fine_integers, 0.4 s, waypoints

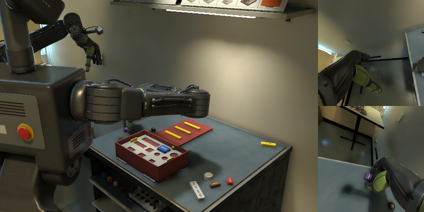R 509 -75 28, -11 14 -98, 76 64 1, 22, tips 15 20 125, 15 72 126, 6 44 74, -10 40 66, -21 39 60. L 567 88 281, 0 0 -100, -100 0 0, 96, tips 15 12 123, 21 -106 124, 4 -106 125, -13 -107 122, -28 -104 102. Base. Camera -637 -565 640, 89 26 -38, 28 -96 -2
50909,-7503,2826,-12555,-27047,-1246,2237,1486,2041,12460,1503,7182,12585,644,4375,7372,-999,4007,6599,-2137,3880,5966,56682,8786,28083,22213,-22200,-37,9600,1504,1196,12309,2111,-10565,12424,397,-10619,12530,-1256,-10690,12154,-2815,-10436,10223,0,0,0

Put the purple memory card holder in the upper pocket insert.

50943,-7536,2599,-12500,-27055,-1180,1233,1492,2742,12443,1511,6458,12574,641,4370,7351,-1001,4006,6575,-2076,3892,5901,56659,8790,28096,22214,-22198,-56,9600,1503,1195,12310,2112,-10563,12425,397,-10616,12531,-1257,-10692,12153,-2815,-10435,10223,10,-15,3
